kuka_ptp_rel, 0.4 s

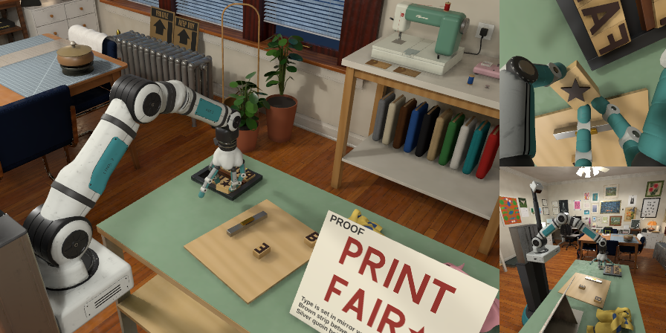R joints -4 45 81 -1 54 85, 690 46 86, 1 -1 -100, 16 -99 1, 39, tips 0 -44 147, 112 -36 129, 10 17 148, -10 17 148, -110 -36 130. Torso joints 654. Base. Camera -298 -827 1044, 65 52 -56, 63 -78 1

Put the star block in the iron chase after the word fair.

PTP_REL {A1 -6.70, A2 8.51, A3 -14.82, A4 0.05, A5 6.00, A6 -33.67}
GRIP(24.7)
